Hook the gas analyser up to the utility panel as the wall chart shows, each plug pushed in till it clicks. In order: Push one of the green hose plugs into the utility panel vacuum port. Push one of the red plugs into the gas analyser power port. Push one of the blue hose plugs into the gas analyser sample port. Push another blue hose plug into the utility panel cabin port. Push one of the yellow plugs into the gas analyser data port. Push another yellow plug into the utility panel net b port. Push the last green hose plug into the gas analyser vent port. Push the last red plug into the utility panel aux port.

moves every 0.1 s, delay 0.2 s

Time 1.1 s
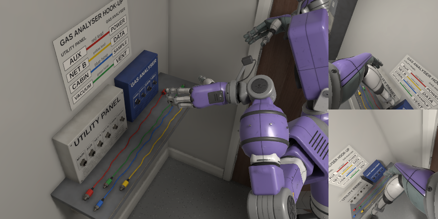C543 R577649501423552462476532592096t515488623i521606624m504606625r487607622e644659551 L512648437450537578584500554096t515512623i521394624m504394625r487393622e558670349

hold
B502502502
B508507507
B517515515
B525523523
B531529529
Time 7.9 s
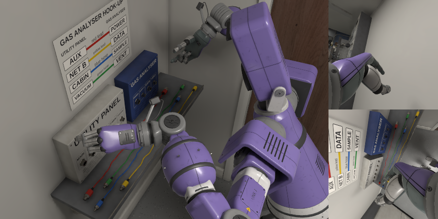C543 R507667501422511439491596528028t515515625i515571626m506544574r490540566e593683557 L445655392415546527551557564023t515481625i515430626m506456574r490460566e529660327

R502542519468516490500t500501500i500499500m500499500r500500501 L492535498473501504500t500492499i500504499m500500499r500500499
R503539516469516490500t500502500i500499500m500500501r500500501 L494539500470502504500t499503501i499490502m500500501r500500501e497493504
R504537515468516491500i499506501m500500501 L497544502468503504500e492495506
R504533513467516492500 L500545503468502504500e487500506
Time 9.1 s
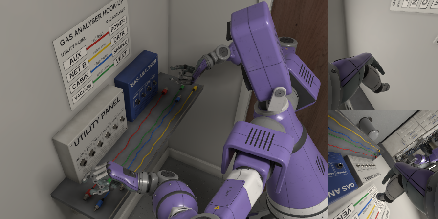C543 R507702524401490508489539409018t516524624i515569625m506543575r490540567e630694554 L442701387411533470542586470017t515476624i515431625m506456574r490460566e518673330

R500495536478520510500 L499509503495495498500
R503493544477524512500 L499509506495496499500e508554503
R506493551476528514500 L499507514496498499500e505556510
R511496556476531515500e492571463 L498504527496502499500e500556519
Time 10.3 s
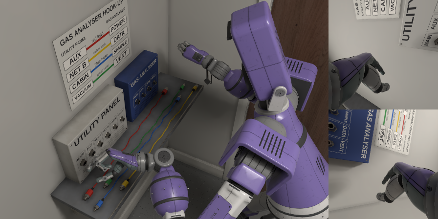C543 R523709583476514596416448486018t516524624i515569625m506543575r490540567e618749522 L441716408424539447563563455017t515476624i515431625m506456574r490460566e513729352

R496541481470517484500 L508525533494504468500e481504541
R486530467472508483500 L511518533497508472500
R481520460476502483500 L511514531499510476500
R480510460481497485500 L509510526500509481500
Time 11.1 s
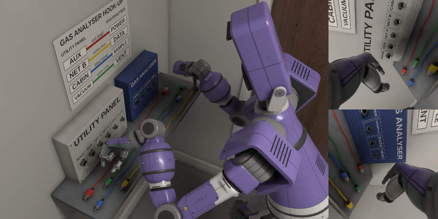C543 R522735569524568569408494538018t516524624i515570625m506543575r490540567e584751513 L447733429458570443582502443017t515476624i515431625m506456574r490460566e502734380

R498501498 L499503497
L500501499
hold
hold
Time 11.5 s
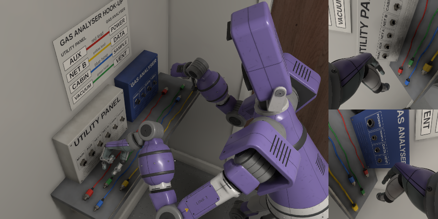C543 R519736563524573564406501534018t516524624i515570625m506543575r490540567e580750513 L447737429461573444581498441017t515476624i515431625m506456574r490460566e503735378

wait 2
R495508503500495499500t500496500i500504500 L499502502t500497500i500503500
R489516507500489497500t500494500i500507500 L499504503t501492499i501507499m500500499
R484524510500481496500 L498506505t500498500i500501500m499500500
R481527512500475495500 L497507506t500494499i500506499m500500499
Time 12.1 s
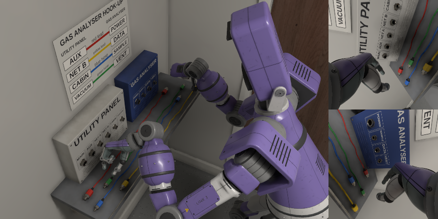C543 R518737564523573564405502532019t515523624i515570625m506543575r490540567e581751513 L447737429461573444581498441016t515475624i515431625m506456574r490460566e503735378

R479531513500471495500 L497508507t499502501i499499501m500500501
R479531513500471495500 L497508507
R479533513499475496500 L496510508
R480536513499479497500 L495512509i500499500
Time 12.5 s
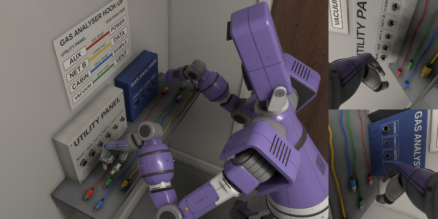C543 R511746568510572569400508506027t515518624i515576625m506543575r490540567e588750517 L446739430461573444581498441008t515470624i516436625m506457574r490460566e504736380

R483536510500487498500 L495513510
R488532507 L495513510501501500500
R493524502 L496514510
R498518500 L496514509
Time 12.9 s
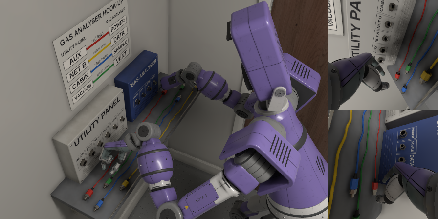C543 R502762573492572568405514473027t515518624i515576625m506543575r490540567e591748522 L444744434461573444581498441012t515472625i515434626m506457575r490460566e504737383

R504510498 L497513508
R509504496 L497513507
R511500494 L498513506500501500500
R510498494 L498512504
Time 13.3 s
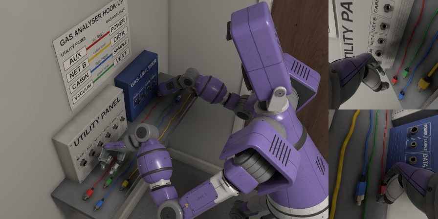C543 R500770574491572568405514472027t515518624i515577625m506543575r490540567e591749521 L443750438461573445580498440012t515473625i515434626m506457575r490460566e505738385

R506493497500503501500 L498512503
R501486500500507502500e493502494 L499511502
R497485501500515503500e483504487 L499510501
R496487501500522504500e477505481 L499509500
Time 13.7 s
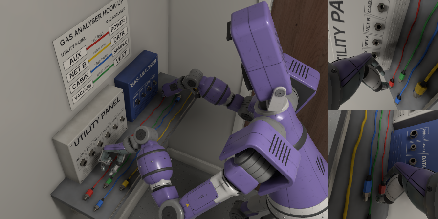C543 R504770572491572569405514472027t515518624i515577625m506543575r490540567e595751520 L442754440460573445580498440012t515473625i515434626m506457575r490460566e506740386

R496489501500526505500 L500508500
R495490502500526505500 L500507500
R495491503500526505500e476497491 L500505500
R495491503501524505500e482493502 L500504500
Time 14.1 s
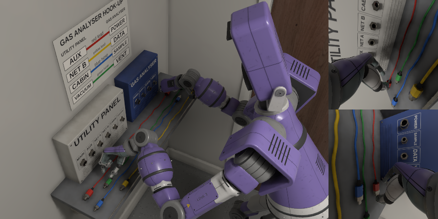C543 R504764572506572569400508500027t515518624i515577625m506543575r490540567e587752513 L442759440460573445580498440012t515473625i515434626m506457575r490460566e508741386

R497493502501516503500e492493508
Re498495508 L500501500
hold
R500500501
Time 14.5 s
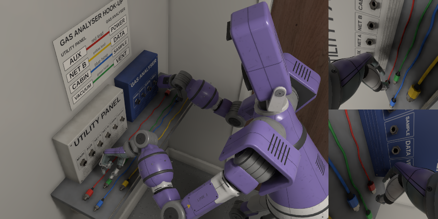C543 R503760573521573565404502529027t515518624i515577625m506543575r490540567e579750512 L442760441460573445580498440012t515473625i515434626m506457575r490460566e508741386

hold
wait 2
R500506500500498500500t500506500i500495500 L500506500
R500513501500497500500 L500513500500501500500
R499518502500497500500i500495500 L501518500
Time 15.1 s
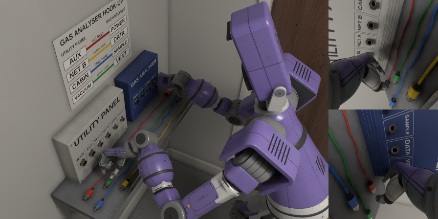C543 R503760573523573564405502531027t515518624i515577625m506543575r490540567e580750514 L442760441460573445580498440012t515473625i515434626m506457575r490460566e508741386

R498518502500498500500t500503499i500496499m500500499r500500499 L500518500
R497516501t500513497i501486497m500500497r500500497 L500516500
R498514501500499500500t500502500i500498500m500500499r500500499 L500514500
R498511500t500509498i501491498m500500499r500500499 L500511500e501500497
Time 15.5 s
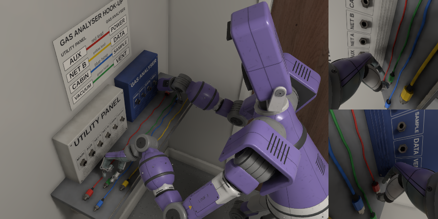C543 R502765574520573565404502528019t516523624i515572625m506543575r490540567e582751513 L442766440460573445579498439012t515473625i515434626m506457575r490460566e510743385

R500508500t499493502i499506502m500500502r500500502 L500508500
R499504500t500493501
R500503500t500492501i499506501 L500502500
Rt500498500i499502500
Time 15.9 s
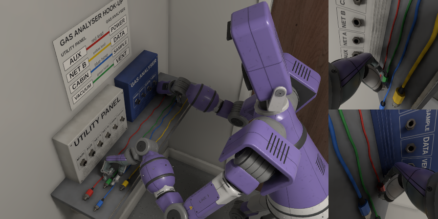C543 R501770574520573565404502527010t515529623i516565624m506543573r490540565e582751513 L442771440460573445579498439012t515473625i515434626m506457575r490460566e511743384

hold
Rt500504500i500496500 Lt501496500i500504500
Rt500505500i500494500 Lt501493500i500506500
Rt500505500i500494500 Li500506500
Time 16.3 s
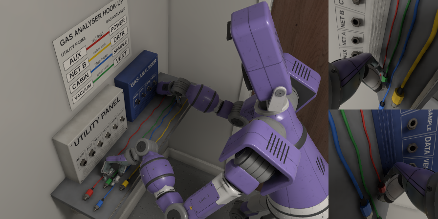C543 R501771574520573565404502527019t515523624i515570626m506543574r490541566e582751512 L442772440460573445579498439012t514473625i515434626m506457575r490460566e511743384

Rt500504500i500494500 Lt500494500i500507500
Rt500504500i501494500 Lt500497499i500504499
Rt500499500i500498499 Lt501491497i502509497m500500498r500500499
Rt500506498i501492497m500500499r500500499 Lt502486495i503514495m500500497r500500497
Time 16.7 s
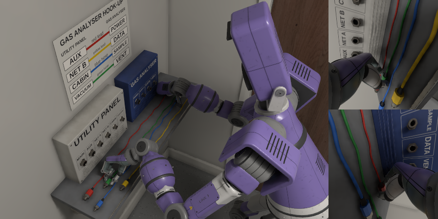C543 R501771574520573565404502527010t515528624i515564626m506543574r490541566e583751512 L442771441460573446579498439005t515467625i515439627m506457575r490460566e511743384

Rt501513496i502487495m500500497r500500497 Lt502483494i503515494m500500497
Rt502519495i503484495 Li502516494m500500497r500500497
Rm500500497r500500497 Lt502483494i502517493m500500497r500500497
Rt502517495m500500497r500500497 Lm500500497
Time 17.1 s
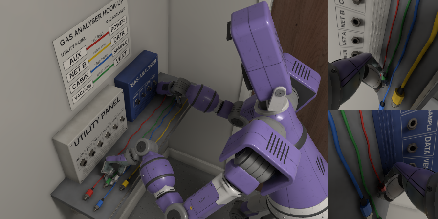C543 R501771574520573565404502527009t515529624i515561625m506543573r490541564e582751512 L442771440460573445579498439003t515466624i516440626m506456572r490460563e511743384

Rm500500497 Lt501488496i502512496m500500497r500500497
Ri502484494m500500497r500500497 Lt501493498i501507498m500500497
Lm500500497r500499497
Rm500500497r500501497 Lt501492498m500500497
Lm500500497
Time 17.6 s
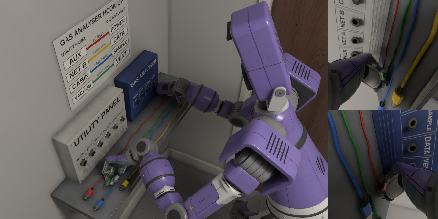C543 R501771574520573565404502527008t515530624i516562625m506544569r490541561e583751512 L442772440460573445579498439003t515467624i516440625m506456568r490460559e511743384

R500498500m500500497r500501497 L500498500m500499498r500499499
R502491499 L500490500
R504481498500499500500 L500479500500502501500
R508468496500492500500m500501498r500501499 L500464499500509501500
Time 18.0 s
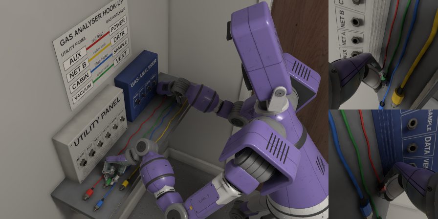C543 R501771574520573565404502527008t515530624i516561625m507544566r490542558e582751512 L442772440460573445579498439004t515467625i516440625m506456564r490459557e511743384

R511460494500484500500 L502455500500518500500
R513455492500476500500 L505450504500525500500t501490497i501508498
R510458488500473500500 L510457512499529500500t502489496i502509497r500499500
R503468479500471500500 L514471523500531500500t502487496i502512496m500500499r500499499
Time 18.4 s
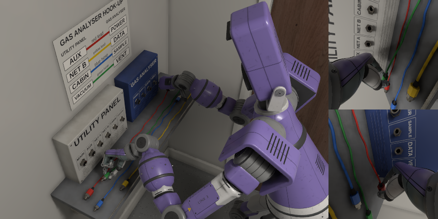C543 R503762573515573567402502520008t515530624i516561625m507544563r490542556e586751516 L441761441455573449574499433005t515467625i516440625m506455564r490458557e508740380

R496482471499470500500 L518488532500531499500t502486496i502514496
R490493466499470500500 L520498536500531499500t502485495i502515495
R487499465499470500500 L521502537500531500500t502483494i503517494
R486503464499470500500 L521504537501532500500
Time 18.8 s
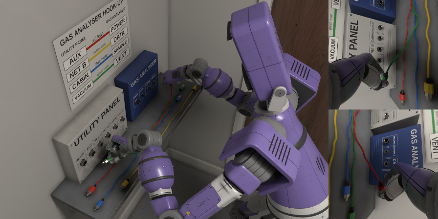C543 R505747566489573568402502482008t515530624i516561625m507545563r490543556e595747525 L445746448438573471541499409004t515466624i516440625m506455563r490457556e505734373

R485503465499470500500 L520504538501532499500
R484503464500470500500 L520503539500532499500
R482504463500470500500e490495505 L520503542500531499500
R479504463499471500500e482495502 L518503544501530500500
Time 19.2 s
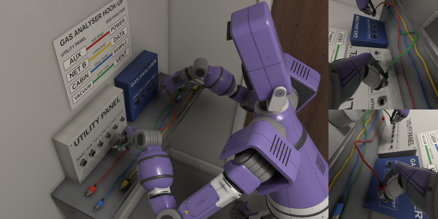C543 R498747550460573555420502439008t515530624i516561625m507545563r490543556e598745529 L454747466432573503493498400003t515466624i517440626m506455563r490457556e503731373

R474504464499473500500t503517495i502485495e475494500 L515503547501528500500
R472502471499481500500e472494497 L509502545501520499500
R473503478499490500500 L505502539500510499500
R478501486 L502501529500504500500
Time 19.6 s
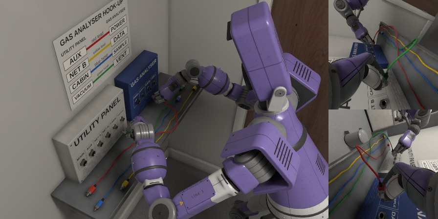C543 R489748534442573535451503413008t515530624i516561625m507545563r490543556e591742530 L462748484439573531453498412003t515466624i517440626m506455563r490457556e498728381

R485500492500499501500 L501500518
R492500495 L500500510t503486496i501514495
R497500498500500500500 L500500505t503491498i500509497
R499501499 Lt503493498i500507497
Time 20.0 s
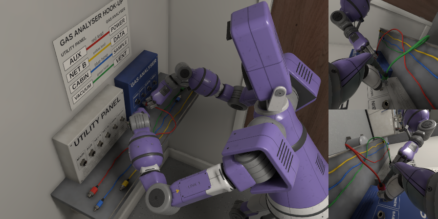C543 R480749527438573529459502409008t516530624i515561625m507545563r490543556e583741528 L463749497442573536445498416003t515466624i517440626m506455563r490457556e496727392

Li501507498
Lr500500501
Lm500500501
hold
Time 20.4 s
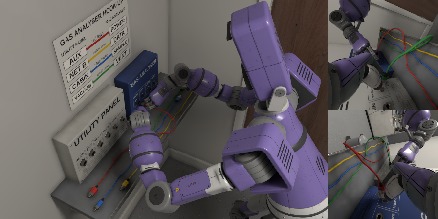C543 R479749527438573529459502409008t516530624i515561625m507545563r490543556e582741528 L463749498442573536445498416004t516467625i516440625m506455563r490457556e496727394

hold
R496499502 L497500503501501500500
R492499503500499500500 L494500506
R492499503 L493500506
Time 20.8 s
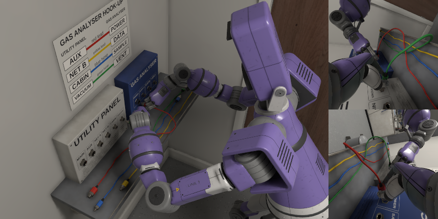C543 R479749527438573529459502409008t516530624i515561625m507545563r490543556e582741527 L463749498442573536445498416004t516467624i515439626m507455563r490457557e496727394

R494500503 L495500504
R496500503 L496500502
R496500502 L497500502t500492498
hold
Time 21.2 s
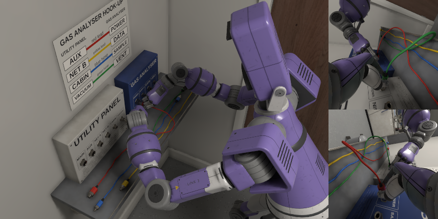C543 R476749528438573529460502409008t516530624i515561625m507545563r490543556e579740528 L461749500443573537445499417004t516467624i515439626m507455564r490457557e495727396

R498500502 Li501509497
Lt499490497i502511497
Lt499488496i502512496m500500499r500500499
R498500502500501501500t501520492i503481493 L497501501t500483494i503516494
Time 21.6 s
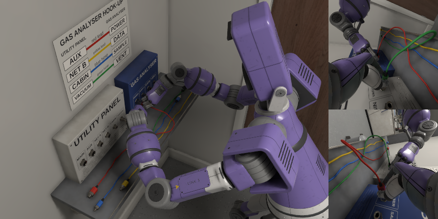C543 R475749528438573529460502408008t517530624i515561625m507545563r490543556e578739528 L460748501443573537444499417004t517467624i515439626m507455564r490457557e495727396

R497500502t502531487i505471487m500500501r500500501 L496501501t501473489i505526488m500500501r500501500
R496500503t503534484i507468484 L495500502t502466483i506533482m500500501
R495500505t503534484i507467483 L494500502i507533482
R494500506t502534484m500500499 L492500503500499501500t502466483m500500499r500499500
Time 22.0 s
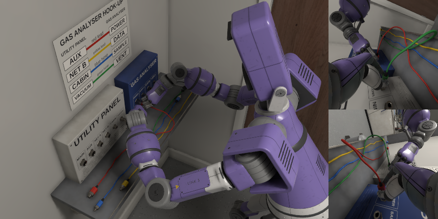C543 R475749528438573529459502409008t517531624i516562625m507545563r490543556e579740528 L460749501443573537444499417003t517466624i516440625m507455563r490457556e495727396

R494501506i507466483r500500499 L491500503
R493500506 L491500503t502467484
R494501506
R494501506 L492501502
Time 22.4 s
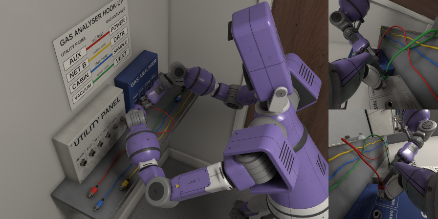C543 R474749529438573529460501409007t518532623i515562625m507545563r490543556e578739528 L459748501442573537445499417002t517465624i516440625m507455563r490457556e495726397

hold
hold
R494501507 L490502501
R493502508 L489502502t500467484i507534482
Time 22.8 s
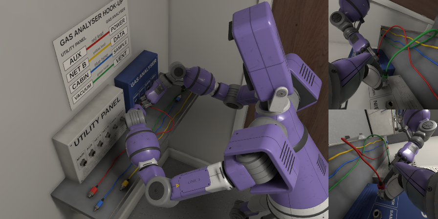C543 R474748529438573528460501408007t518532623i516562625m507545562r490543555e577739528 L459748501442573537445499417002t518465624i516440625m507455563r490457556e495726398

R492502509t500533485 L487502502
R491502509 L486502503
R492501508 L486502503t502467484
R492501508 L489502503
